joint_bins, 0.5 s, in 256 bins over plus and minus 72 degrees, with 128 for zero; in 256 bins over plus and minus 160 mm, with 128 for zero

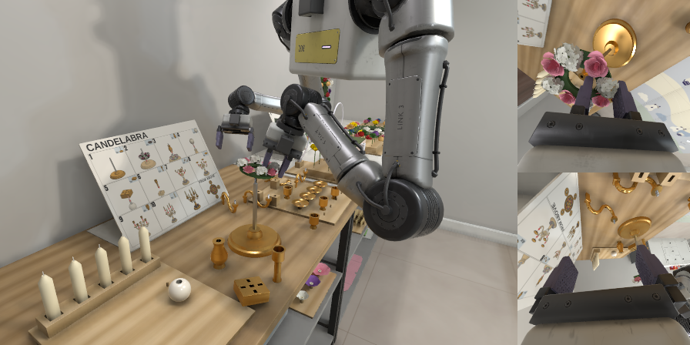R joints -38 23 12 140 52 -79 -49, 222 -255 201, 28 49 -82, -86 50 0, 94. L joints 7 23 -71 142 -1 -109 140, 201 43 219, 31 -13 -94, -86 38 -34, 34. Torso joints 534. Base. Camera 484 715 473, -32 -88 -34, -94 33 2

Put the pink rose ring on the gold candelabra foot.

128 128 128 128 128 128 128 255 127 127 127 127 126 128 128 76 128 128 128 128
